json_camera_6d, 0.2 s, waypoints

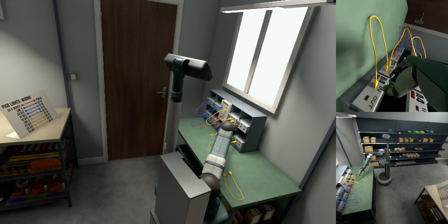R 540 226 1570, 76 35 55, -41 -40 82, 16, tips 16 25 124, 15 68 125, 6 44 73. Base. Camera 918, 10 -91 -41
{"arm": {"position": [0.540, 0.226, 1.570], "rotation": [-0.505, 0.848, 0.158, -0.408, -0.396, 0.823], "gripper": 0.016, "thumb": [0.016, 0.025, 0.124], "index": [0.015, 0.068, 0.125], "middle": [0.006, 0.044, 0.073]}, "base": [0.000, 0.000, 0.000]}

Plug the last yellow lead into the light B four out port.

{"arm": {"position": [0.540, 0.226, 1.568], "rotation": [-0.506, 0.848, 0.157, -0.410, -0.396, 0.822], "gripper": 0.020, "thumb": [0.015, 0.021, 0.124], "index": [0.015, 0.072, 0.125], "middle": [0.006, 0.044, 0.074]}, "base": [0.000, 0.000, 0.000]}
